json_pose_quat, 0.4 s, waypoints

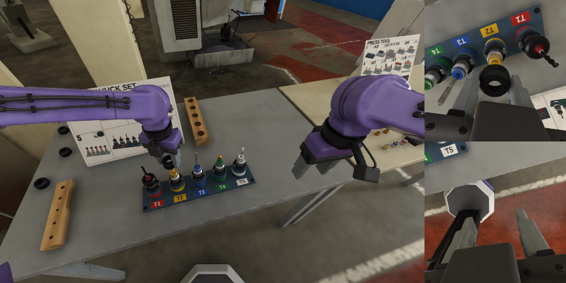R 356 -248 1104, 1 0 -100, 19 -98 0, 59. L 426 131 1047, 0 0 -100, 26 97 0, 42. Base. Head 0 49. Camera 129 0 1472, 66 0 -75, 0 -100 0
{"right": {"position": [0.356, -0.248, 1.104], "rotation": [0.000, 0.995, 0.096, 0.003], "gripper": 0.059}, "left": {"position": [0.426, 0.131, 1.047], "rotation": [0.001, 0.131, 0.991, -0.001], "gripper": 0.042}, "base": [0.000, 0.000, 0.000], "head": [-0.001, 0.849]}

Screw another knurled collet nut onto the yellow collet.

{"right": {"rotation": [0.000, 0.995, 0.097, 0.003]}, "left": {"position": [0.428, 0.129, 1.036], "gripper": 0.032}}
